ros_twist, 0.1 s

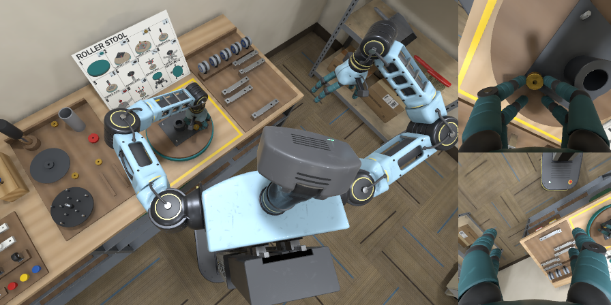R 376 -304 1191, 0 0 -100, 0 100 0, 112, tips 19 -66 131, 19 66 131, -19 66 131, -19 -66 131. L 492 133 848, 0 0 -100, 40 91 0, 24, tips 19 20 131, 19 -20 131, -19 -18 131, -19 19 131. Base. Camera -24 165 1861, 33 -14 -93, -16 -98 9

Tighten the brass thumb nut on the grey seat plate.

right_twist: {linear: {x: 0.000, y: 0.000, z: 0.000}, angular: {x: 0.00, y: 0.00, z: 0.00}}
right_gripper: {position: 0.112}
right_thumb: {thumb_x: 0.000, thumb_y: 0.000, thumb_z: 0.000}
right_index: {index_x: 0.000, index_y: 0.000, index_z: 0.000}
right_middle: {middle_x: 0.000, middle_y: 0.000, middle_z: 0.000}
right_ring: {ring_x: 0.000, ring_y: 0.000, ring_z: 0.000}
left_twist: {linear: {x: -0.014, y: -0.039, z: 0.004}, angular: {x: 0.00, y: 0.00, z: -1.97}}
left_gripper: {position: 0.021}
left_thumb: {thumb_x: 0.000, thumb_y: 0.000, thumb_z: 0.000}
left_index: {index_x: 0.000, index_y: -0.035, index_z: 0.001}
left_middle: {middle_x: 0.000, middle_y: 0.019, middle_z: 0.001}
left_ring: {ring_x: 0.000, ring_y: -0.023, ring_z: 0.000}
cmd_vel: {linear: {x: 0.000, y: 0.000}, angular: {z: 0.00}}
